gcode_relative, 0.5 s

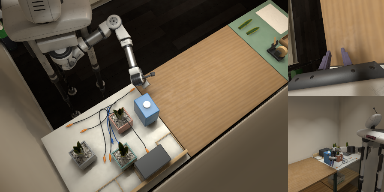R 408 455 70, -35 38 -86, 91 35 -22, 32. Base. Camera 1112 162 1465, -39 16 -91, 31 95 4

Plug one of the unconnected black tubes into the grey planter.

G91 G1 X23.4 Y-92.4 Z-4.8 A0.8 B-2.2 C1.9 S32.0
